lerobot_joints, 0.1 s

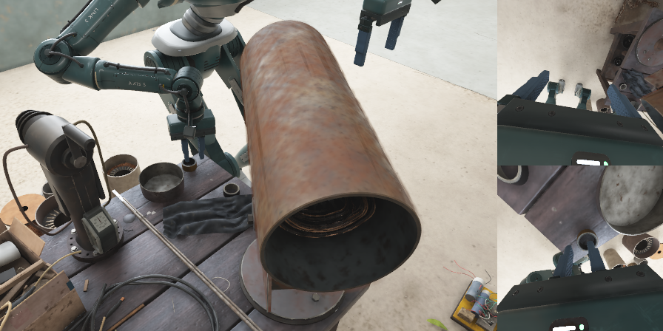R joints -12 60 -17 129 48 -88 66, 269 -312 33, -1 -1 -100, -42 -91 1, 28. L joints 85 -4 -54 54 62 -115 50, 547 -11 323, 0 0 -100, 0 -100 0, 110. Torso joints 254. Camera 920 -744 668, -54 53 -66, 69 73 2
{"right_j1.pos": -12.4, "right_j2.pos": 59.8, "right_j3.pos": -16.7, "right_j4.pos": 128.7, "right_j5.pos": 48.1, "right_j6.pos": -88.2, "right_j7.pos": 65.9, "right_grip.pos": 25, "left_j1.pos": 84.6, "left_j2.pos": -4.2, "left_j3.pos": -53.9, "left_j4.pos": 54.2, "left_j5.pos": 62.2, "left_j6.pos": -115.3, "left_j7.pos": 50.4, "left_grip.pos": 100, "t1.pos": 254.1}

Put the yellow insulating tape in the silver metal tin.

{"right_j1.pos": -14.2, "right_j2.pos": 62.1, "right_j3.pos": -13.8, "right_j4.pos": 129.8, "right_j5.pos": 50.6, "right_j6.pos": -87.2, "right_j7.pos": 65.8, "right_grip.pos": 25, "left_j1.pos": 84.6, "left_j2.pos": -4.2, "left_j3.pos": -53.9, "left_j4.pos": 54.3, "left_j5.pos": 62.1, "left_j6.pos": -115.2, "left_j7.pos": 50.4, "left_grip.pos": 100, "t1.pos": 254.6}
